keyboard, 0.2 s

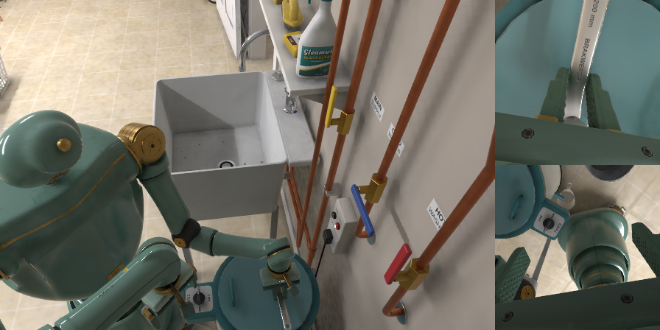R -174 867 332, 0 100 0, -61 0 -79, 110. L 95 1158 466, 6 98 -21, -98 2 -19, 20. Camera 1219, 0 75 66, 100 1 0

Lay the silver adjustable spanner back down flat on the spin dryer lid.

L> a1 f26 s1 j1 x20
